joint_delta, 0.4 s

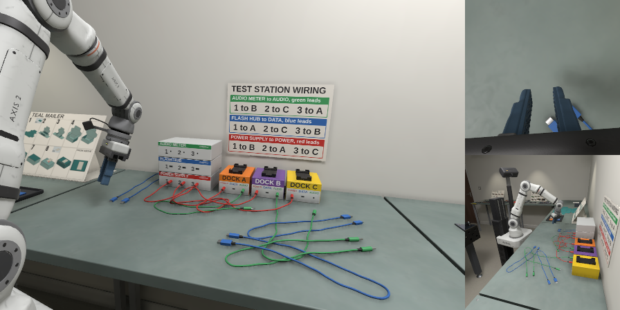R joints -22 19 106 16 70 -141, 441 214 93, -33 14 -93, 41 91 -1, 25. Torso joints 400. Base. Camera -42 -416 324, 90 39 -20, 40 -92 4

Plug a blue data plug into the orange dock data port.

R475632316435635301500 B500500500
